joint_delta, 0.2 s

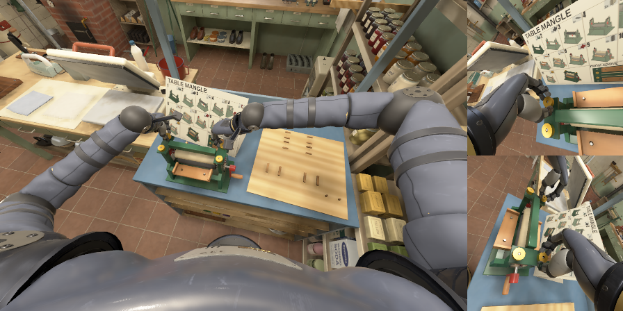R joints 83 21 -106 100 61 -40 32, 483 66 223, 0 0 -100, 49 87 0, 18, tips 15 30 124, 24 62 125, 6 64 125, -10 40 64, -21 39 58. L joints 25 51 -34 116 26 -83 57, 518 294 224, 0 0 -100, -96 -28 0, 19, tips 15 -30 124, 24 -65 125, 6 -64 125, -10 -40 66, -21 -39 59. Torso joints 911. Base. Camera 118 5 747, 52 3 -85, 6 -100 0

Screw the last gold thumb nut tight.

R472500531523412433620485t501513496i499495498m499494497r500500497l500500498 L495531503497552567426484t501489497i499506498m500504498r500500497l501500497 B500500500
